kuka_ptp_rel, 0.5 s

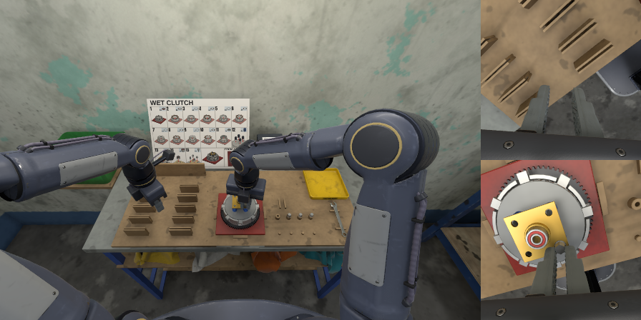R joints -22 42 7 98 -28 53 61, 439 -23 113, 0 0 -100, -23 -97 0, 9. L joints 23 19 28 109 -34 60 -22, 413 246 164, 0 0 -100, -71 -70 0, 24. Torso joints 588. Base. Camera 53 0 723, 70 -1 -72, -1 -100 0

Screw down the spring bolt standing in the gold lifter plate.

R: PTP_REL {A1 6.56, A2 0.62, A3 8.58, A4 0.10, A5 -6.59, A6 2.57, A7 -33.50}
R: GRIP(24.1)
L: PTP_REL {A1 0.04, A2 -0.10, A3 0.02, A4 0.06, A5 0.05, A6 0.00, A7 -0.04}
